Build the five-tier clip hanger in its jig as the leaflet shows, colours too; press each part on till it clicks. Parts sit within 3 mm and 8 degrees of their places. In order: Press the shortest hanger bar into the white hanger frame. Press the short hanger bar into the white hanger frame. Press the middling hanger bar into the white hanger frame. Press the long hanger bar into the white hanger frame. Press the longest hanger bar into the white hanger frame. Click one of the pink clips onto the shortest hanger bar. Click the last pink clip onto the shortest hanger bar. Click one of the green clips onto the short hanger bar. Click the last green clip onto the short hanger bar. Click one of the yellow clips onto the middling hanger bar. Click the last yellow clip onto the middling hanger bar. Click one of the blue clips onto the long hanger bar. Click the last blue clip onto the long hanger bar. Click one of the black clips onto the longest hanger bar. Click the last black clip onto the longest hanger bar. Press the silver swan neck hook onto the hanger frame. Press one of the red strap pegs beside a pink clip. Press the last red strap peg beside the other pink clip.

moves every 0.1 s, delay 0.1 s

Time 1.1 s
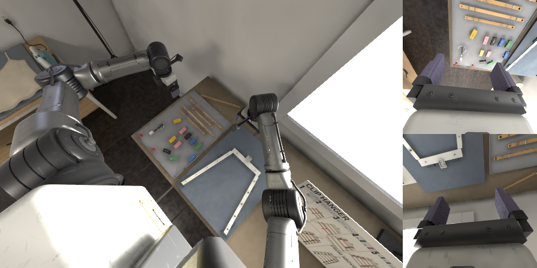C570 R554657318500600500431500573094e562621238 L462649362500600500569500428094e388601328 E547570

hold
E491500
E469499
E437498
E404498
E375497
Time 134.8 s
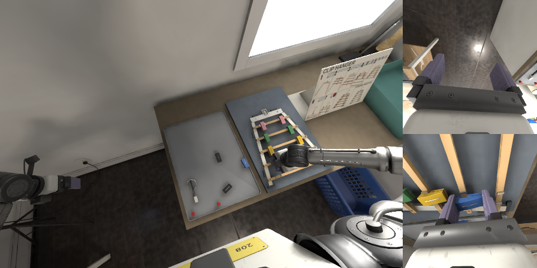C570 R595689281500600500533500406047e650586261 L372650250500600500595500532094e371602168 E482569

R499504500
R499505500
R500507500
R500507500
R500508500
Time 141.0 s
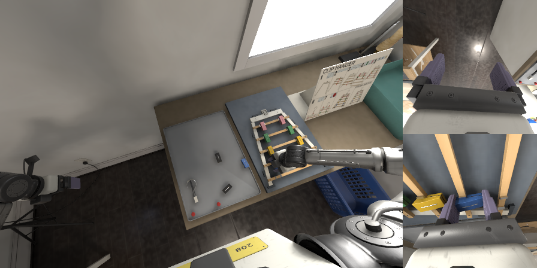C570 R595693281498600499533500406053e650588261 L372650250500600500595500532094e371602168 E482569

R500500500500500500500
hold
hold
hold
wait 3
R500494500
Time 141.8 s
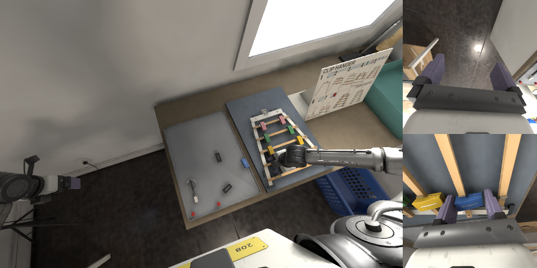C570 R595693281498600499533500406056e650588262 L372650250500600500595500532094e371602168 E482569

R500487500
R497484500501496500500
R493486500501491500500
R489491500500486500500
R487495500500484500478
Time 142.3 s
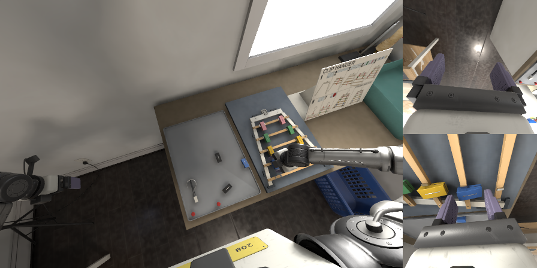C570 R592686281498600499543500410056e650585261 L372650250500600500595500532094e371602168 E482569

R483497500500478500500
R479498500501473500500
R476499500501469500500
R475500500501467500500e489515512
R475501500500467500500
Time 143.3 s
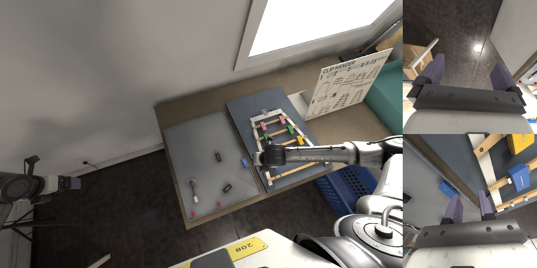C570 R567687281499600500600501503034e640600272 L372650250500600500595500532094e371602168 E482569

R478504500500471500500
R481505500500475500500
R486507500500481500500
R491509500500488500500
R496508500500494500500
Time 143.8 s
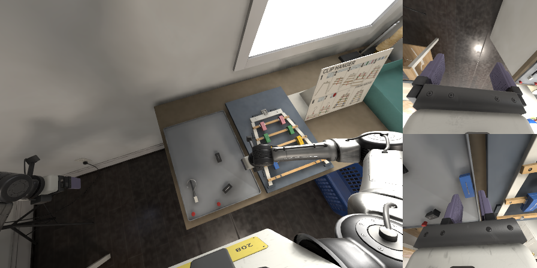C570 R559690281500600500593500538034e633607277 L372650250500600500595500532094e371602168 E482569

R499507500
R500505500
R500503500
hold
hold
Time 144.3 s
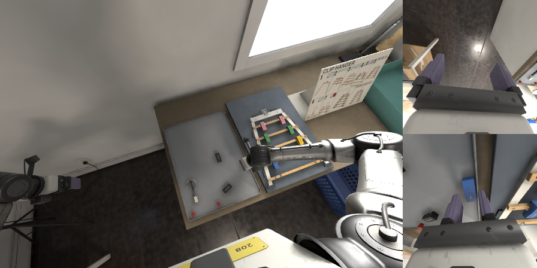C570 R559692281500600500592500538034e632608277 L372650250500600500595500532094e371602168 E482569

hold
R501503500
R501507500
R501509500
R500508500501501500487
R500505500
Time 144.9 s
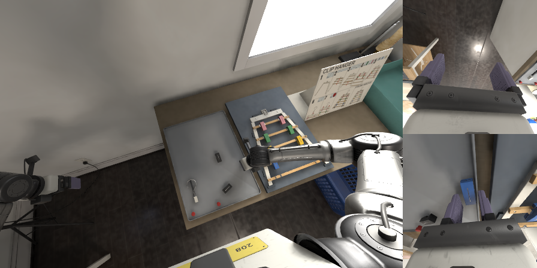C570 R560695281500600500593500538034e631609277 L372650250500600500595500532094e371602168 E482569

R500503500500500500500
hold
hold
hold
R500500500500500500490
R500500500500500500490
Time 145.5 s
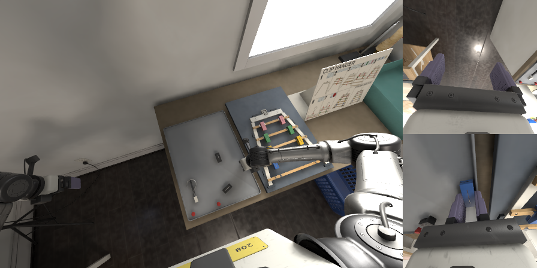C570 R560696281500600500593500538022e631610277 L372650250500600500595500532094e371602168 E482569

R500500500500500500490
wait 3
R500492500
R500484500
R503476501500504500500
R507474502500508500500
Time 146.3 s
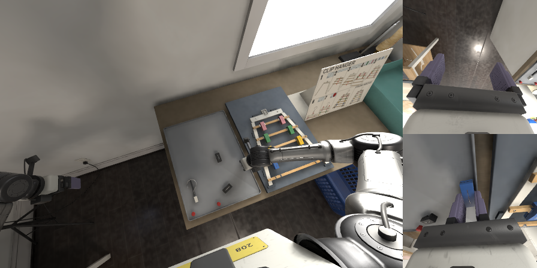C570 R560691281500600500593500537021e633607276 L372650250500600500595500532094e371602168 E482569

R512478502500513500500
R517485504500517500500
R522491505500524500500
R527493506500530500500
R530496506500533500500
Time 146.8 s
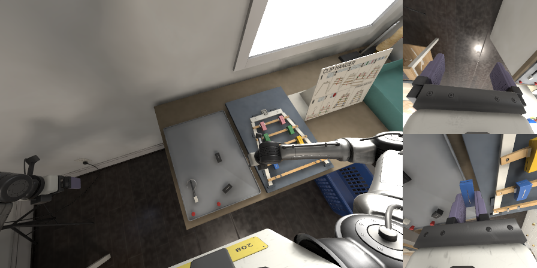C570 R568683283500600500600500506021e641597272 L372650250500600500595500532094e371602168 E482569

R531498507500534500500
R531500507500535500500
R532500507500535500500
R532500507500534500500
R531500507500534500500
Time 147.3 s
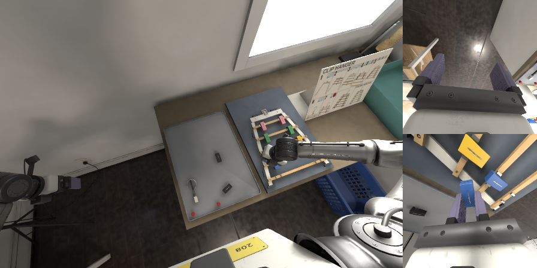C570 R584682286500600501585500447021e648587265 L372650250500600500595500532094e371602168 E482569

R531500508500534500500
R531500507500534500500
R531500507500535500500
R531500507500535500500
R531500507500534500500
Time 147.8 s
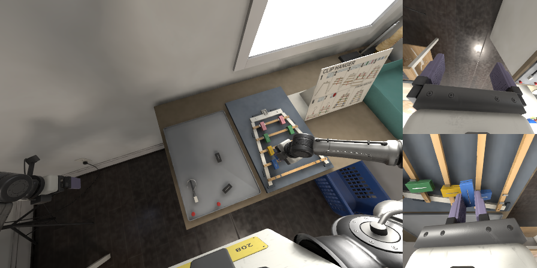C570 R601682290500600500537500407021e652579260 L372650250500600500595500532094e371602168 E482569

R531500507500534500500
R531500507500534500500
R532500507500535500500
R532500507500535500500
R531499507500534500500
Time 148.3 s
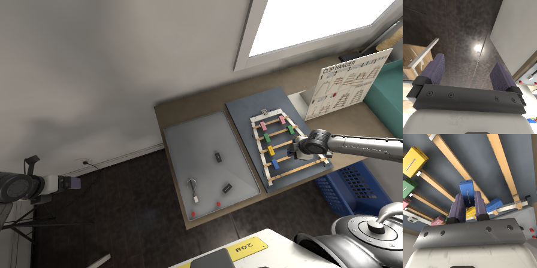C570 R617682294500600500475500403021e654572257 L372650250500600500595500532094e371602168 E482569

R531500507500534500500
R531501507500534500500
R531502507500534500500
R530502507500533500500
R527503506500530500500
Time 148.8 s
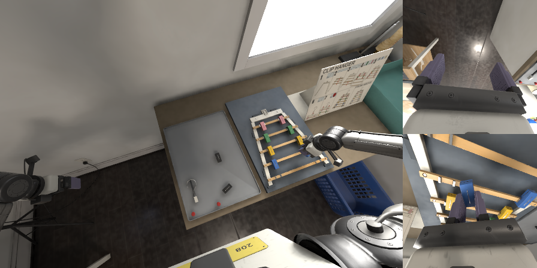C570 R633682298500600500423500436021e655569256 L372650250500600500595500532094e371602168 E482569

R523504505500525500500
R517506504500518500500
R511508502500512500500
R504508501500506500500
R501507500
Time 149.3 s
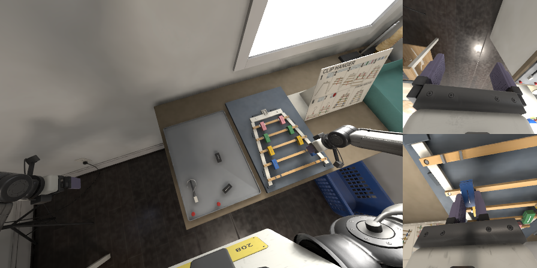C570 R642685300500600500406500467021e654571257 L372650250500600500595500532094e371602168 E482569

R500504500
R500502500
R500501500
R500501500
hold
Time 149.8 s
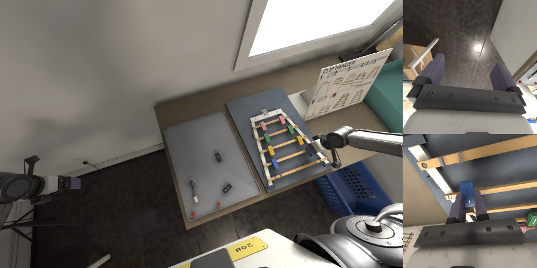C570 R642687300500600500406500467021e654572257 L372650250500600500595500532094e371602168 E482569

hold
R500500501
R500501501
R500501502
R500502502
R500504501
R500506500
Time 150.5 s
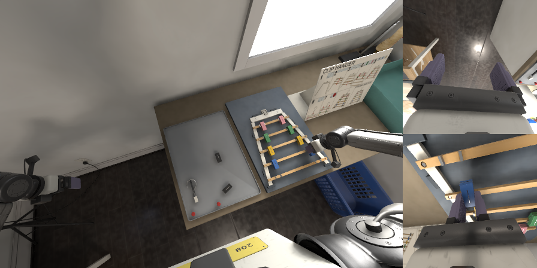C570 R642688301500600500406500467021e654573257 L372650250500600500595500532094e371602168 E482569

R500507500
R500507500
R500507500
R500508500
R500511500
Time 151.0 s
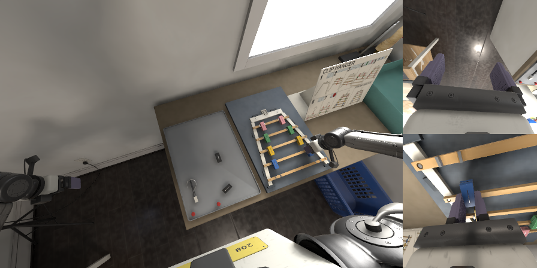C570 R643690301500600500406500467021e653575258 L372650250500600500595500532094e371602168 E482569

R500512500
hold
hold
R500506500
R500500500
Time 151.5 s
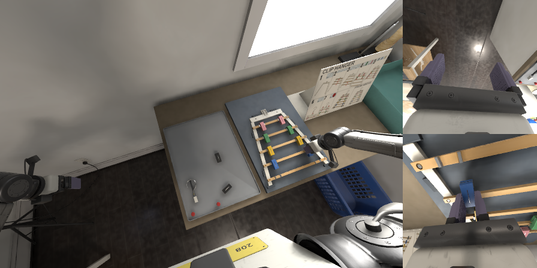C570 R642690301500600500406500467021e653576258 L372651250500600500595500532094e371603168 E482569

R500499500
R500498500
hold
hold
hold
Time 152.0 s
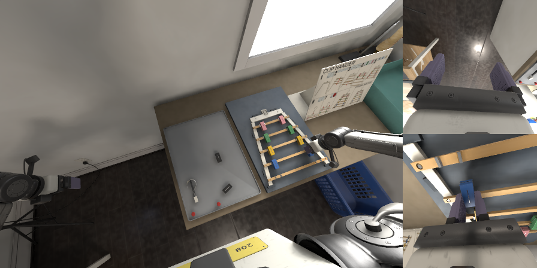C570 R642690301500600500406500467021e654575258 L372650250500600500595500532094e371602168 E482569

hold
hold
R500500500500500500508
R500501500500500500510
R500501500500500500509
R500501500
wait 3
